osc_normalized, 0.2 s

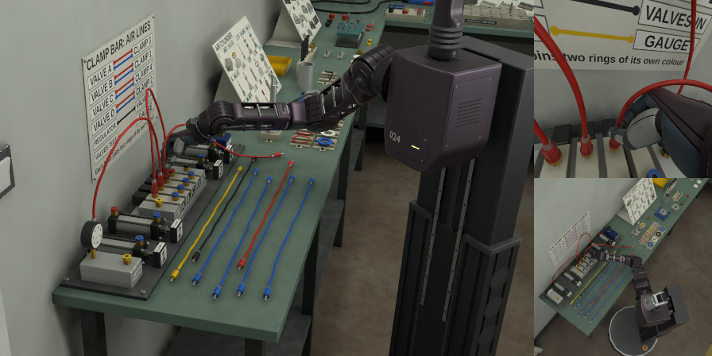R 397 -567 105, 51 7 -86, 17 -99 2, 0, tips 19 32 104, 15 47 104, 6 38 52, -8 35 47, -18 35 43. Base. Camera 1131 990 924, -50 -74 -45, -84 55 3

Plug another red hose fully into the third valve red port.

[0.000, 0.000, 0.000, 0.000, 0.000, 0.000, 1.00, 0.000, 0.000, 0.000, 0.000, 0.000, 0.000, 0.000, 0.000, 0.000, 0.000, 0.000, 0.000, 0.000, 0.000, 0.000, 0.000, 0.000, 0.000]
